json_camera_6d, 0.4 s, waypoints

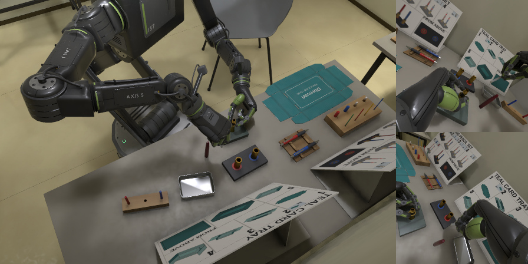R 59 19 875, 6 53 85, 89 36 -29, 0, tips 16 42 123, 23 47 125, 6 49 125, -10 43 56, -22 42 51. L 126 -36 1018, -57 80 -16, -80 -51 31, 6, tips 15 -31 124, 15 -62 126, 7 -43 69, -10 -40 63, -22 -40 57. Base. Camera 1640, 3 -54 -84
{"right": {"position": [0.059, 0.019, 0.875], "rotation": [0.457, -0.770, 0.445, 0.887, 0.359, -0.290], "gripper": 0.000, "thumb": [0.016, 0.042, 0.123], "index": [0.023, 0.047, 0.125], "middle": [0.006, 0.049, 0.125], "ring": [-0.010, 0.043, 0.056], "little": [-0.022, 0.042, 0.051]}, "left": {"position": [0.126, -0.036, 1.018], "rotation": [-0.165, -0.308, -0.937, -0.804, -0.508, 0.309], "gripper": 0.006, "thumb": [0.015, -0.031, 0.124], "index": [0.015, -0.062, 0.126], "middle": [0.007, -0.043, 0.069], "ring": [-0.010, -0.040, 0.063], "little": [-0.022, -0.040, 0.057]}, "base": [0.000, 0.000, 0.000]}

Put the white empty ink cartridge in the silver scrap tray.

{"right": {"position": [0.015, 0.106, 0.875], "rotation": [0.518, -0.760, 0.392, 0.846, 0.390, -0.363], "gripper": 0.000, "thumb": [0.016, 0.048, 0.121], "index": [0.022, 0.045, 0.124], "middle": [0.006, 0.046, 0.123], "ring": [-0.010, 0.042, 0.056], "little": [-0.021, 0.041, 0.052]}, "left": {"position": [0.126, -0.036, 1.018], "rotation": [-0.165, -0.309, -0.937, -0.804, -0.509, 0.309], "gripper": 0.007, "thumb": [0.015, -0.032, 0.124], "index": [0.016, -0.062, 0.125], "middle": [0.006, -0.043, 0.074], "ring": [-0.010, -0.040, 0.066], "little": [-0.021, -0.039, 0.059]}, "base": [0.000, 0.000, 0.000]}
